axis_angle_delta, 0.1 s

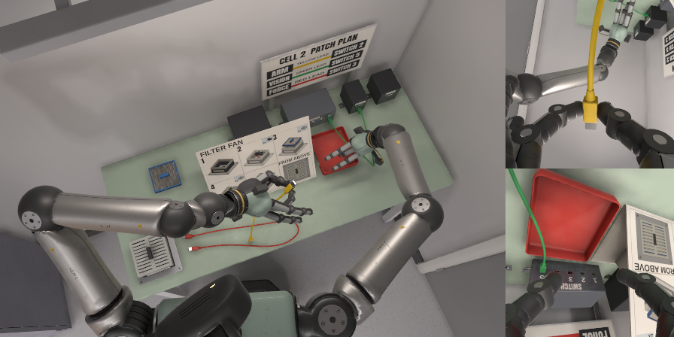R 654 -427 182, 24 39 -89, -66 73 14, 54, tips 0 -37 145, 23 103 129, 0 35 146, -23 102 129. L 379 -164 621, 31 -77 -55, 93 37 -1, 9, tips 0 15 145, 23 -76 146, 0 -12 146, -23 -77 146. Base. Camera 86 -92 1620, 33 1 -94, -6 -100 -3

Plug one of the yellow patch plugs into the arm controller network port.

right position: 0.0 0.0 0.0; gripper: 5.5; thumb: 0.0 0.0 0.0; index: 0.0 0.0 0.0; middle: 0.0 0.0 0.0; ring: 0.0 0.0 0.0
left position: 0.0 0.0 0.0; rotation: 0.71 -0.04 0.70 0.1; gripper: 0.0; thumb: 0.0 -1.0 -0.4; index: 0.0 0.0 0.0; middle: 0.0 1.6 -0.7; ring: 0.0 0.0 0.0
base: 0.0 0.0 0.0
